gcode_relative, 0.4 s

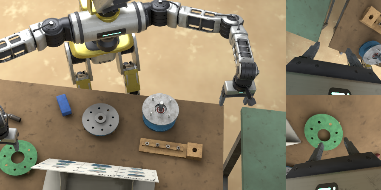R 405 -484 875, -1 1 -100, -36 -93 0, 66. L 486 393 971, 0 0 -100, -19 -98 0, 85. Base. Camera 1249 -288 2466, -50 20 -84, 28 96 6

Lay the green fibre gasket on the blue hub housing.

T1 G91 G1 X4.8 Y-14.4 Z-9.6 A0.2 B0.1 C0.0 S68.7
